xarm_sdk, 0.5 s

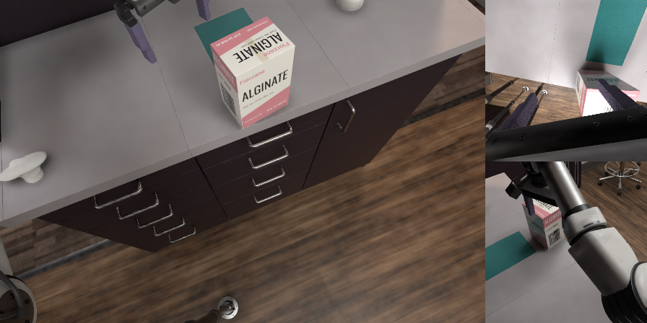R 544 -383 1153, 1 0 -100, 43 -90 0, 110. Camera 149 -363 1469, 40 -9 -91, -37 -93 -7
arm.set_servo_cartesian([544.0, -382.5, 1153.0, 179.9, -0.8, 25.3])
arm.set_gripper_position(850)

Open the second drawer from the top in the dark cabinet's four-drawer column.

arm.set_servo_cartesian([500.3, -387.5, 1158.9, 172.2, -7.2, 14.8])
arm.set_gripper_position(411)
